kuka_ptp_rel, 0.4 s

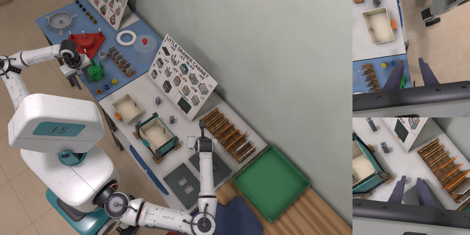R joints 95 66 -94 106 -89 62 4, 534 -264 155, 38 29 -88, 60 -80 -1, 32. L joints 115 75 -90 119 -72 107 -54, 349 340 247, 0 0 -100, -98 18 0, 44. Torso joints 345. Base. Camera 30 -464 1402, 37 26 -89, 65 -76 5

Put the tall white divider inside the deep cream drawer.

R: PTP_REL {A1 0.90, A2 -6.68, A3 -1.96, A4 -20.48, A5 -3.56, A6 0.74, A7 10.06}
L: PTP_REL {A1 0.05, A2 -0.05, A3 0.03, A4 -0.04, A5 0.05, A6 0.06, A7 0.03}
